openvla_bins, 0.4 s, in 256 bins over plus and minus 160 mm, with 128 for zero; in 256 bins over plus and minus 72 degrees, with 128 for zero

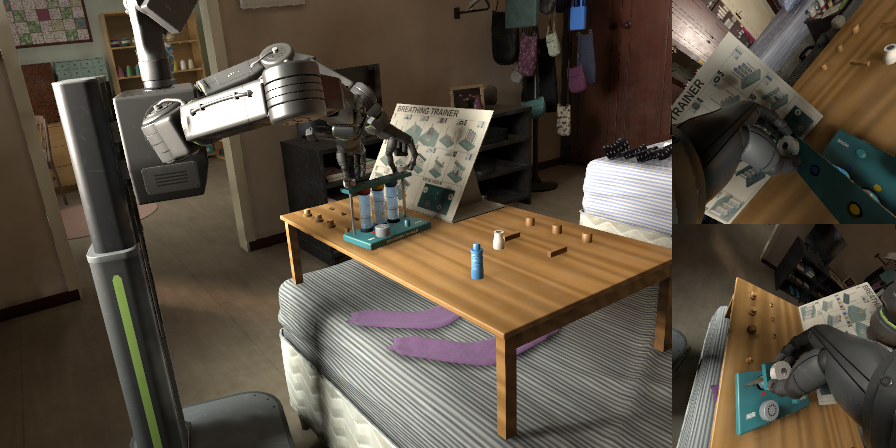R 29 -101 1326, 10 95 28, 6 -29 96, 28, tips 13 19 105, 18 58 106, 3 61 106, -11 59 102, -23 62 92. L 168 -145 1415, 10 95 30, -95 18 -25, 28, tips 13 -19 104, 20 -60 106, 5 -59 105, -8 -34 55, -18 -32 49. Base. Camera 698, -10 -94 -31

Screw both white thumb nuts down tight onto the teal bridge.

128 128 128 128 117 124 67 128 126 128 127 128 128 128 123 128 128 123 128 128 123 128 128 128 127 127 117 124 29 128 127 128 128 130 128 128 129 128 128 128 128 128 128 128 128 128 128
